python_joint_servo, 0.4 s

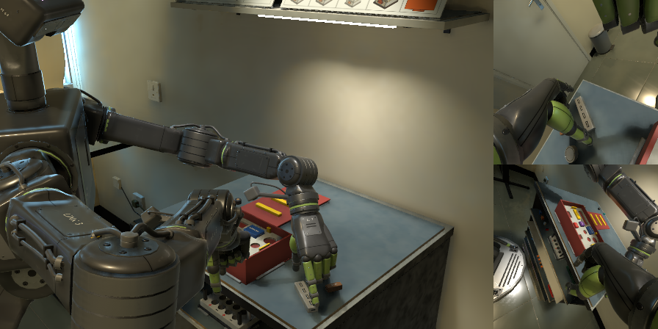R joints 107 68 -118 138 83 -40 2, 321 -145 105, 1 0 -100, 37 93 0, 24, tips 15 20 124, 15 74 125, 7 44 74, -10 40 66, -22 39 60. L joints 69 3 -73 65 86 -63 -37, 495 -130 49, 0 -1 -100, 1 100 -1, 72, tips 15 12 123, 15 -106 124, 6 -43 75, -10 -40 66, -21 -39 60. Torso joints 381. Base. Camera 202 -884 640, 21 90 -38, 97 -24 -2
right.servo_j([1.861, 1.178, -2.062, 2.406, 1.456, -0.691, 0.027])
right.gripper.move(0.024)
right.move_thumb(0.015, 0.020, 0.124)
right.move_index(0.015, 0.074, 0.125)
right.move_middle(0.007, 0.044, 0.074)
right.move_ring(-0.010, 0.040, 0.066)
right.move_little(-0.022, 0.039, 0.060)
left.servo_j([1.202, 0.051, -1.275, 1.136, 1.497, -1.102, -0.652])
left.gripper.move(0.072)
left.move_thumb(0.015, 0.012, 0.123)
left.move_index(0.015, -0.106, 0.124)
left.move_middle(0.006, -0.043, 0.075)
left.move_ring(-0.010, -0.040, 0.066)
left.move_little(-0.021, -0.039, 0.060)
torso.move(0.381)
base.move(0.000, 0.000, 0.000)

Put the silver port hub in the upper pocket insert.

right.servo_j([1.859, 1.177, -2.062, 2.402, 1.458, -0.690, 0.023])
right.move_thumb(0.015, 0.019, 0.124)
right.move_little(-0.021, 0.039, 0.059)
left.servo_j([1.202, 0.040, -1.281, 1.114, 1.493, -1.105, -0.649])
left.gripper.move(0.066)
left.move_thumb(0.015, 0.008, 0.124)
left.move_index(0.015, -0.101, 0.125)
left.move_middle(0.006, -0.043, 0.074)
left.move_ring(-0.010, -0.040, 0.065)
